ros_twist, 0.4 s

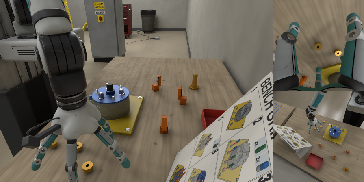R 427 -400 51, 0 1 -100, -20 98 1, 158, tips 0 -89 147, 102 -33 137, 51 70 148, -51 70 148, -102 -33 138. Base. Camera 626 -697 392, -19 87 -46, 98 20 -4

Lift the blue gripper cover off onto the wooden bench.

twist: {linear: {x: 0.001, y: 0.000, z: 0.008}, angular: {x: -0.01, y: 0.00, z: -0.04}}
gripper: {position: 0.158}
thumb: {thumb_x: 0.000, thumb_y: 0.009, thumb_z: 0.000}
index: {index_x: 0.019, index_y: -0.006, index_z: -0.015}
middle: {middle_x: -0.003, middle_y: -0.004, middle_z: 0.000}
ring: {ring_x: 0.002, ring_y: -0.003, ring_z: 0.001}
little: {little_x: -0.018, little_y: -0.005, little_z: -0.013}
cmd_vel: {linear: {x: 0.000, y: 0.000}, angular: {z: 0.000}}
